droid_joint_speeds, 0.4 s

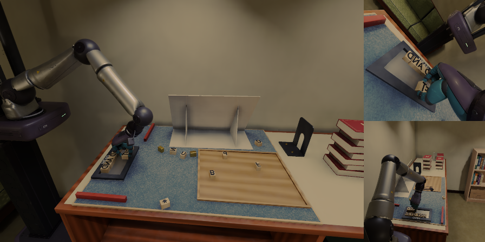R joints -11 64 -30 74 28 89 150, 499 -33 43, 0 22 -98, -100 -2 0, 15, tips 15 25 124, 15 65 125, 7 45 63, -10 43 56, -22 42 51. Torso joints 721. Base. Camera 825 -684 544, -9 89 -44, 100 10 -1

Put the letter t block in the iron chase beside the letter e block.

[-0.01, 0.00, 0.00, -0.01, 0.00, 0.01, 0.01, 0.99, -0.001, -0.026, 0.006, -0.003, 0.024, 0.008, 0.000, 0.000, 0.000, 0.000, 0.000, 0.000, 0.000, 0.000, 0.000, 0.000, 0.000, 0.000, 0.000]
